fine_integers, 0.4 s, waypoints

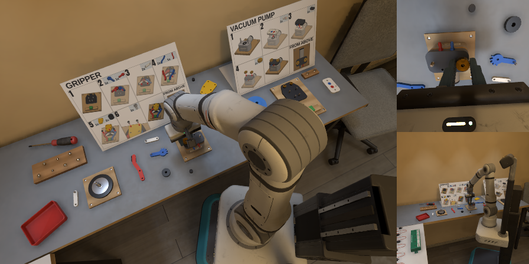R 320 -241 888, 0 0 -100, 82 58 0, 25. Base. Camera 196 114 1651, 10 -46 -88, -99 -14 -3
32044,-24139,88843,-14442,-27864,-20,2495,0,0,0

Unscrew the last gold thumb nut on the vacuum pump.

32037,-24127,89007,-17283,-26209,-16,3831,-125,0,1
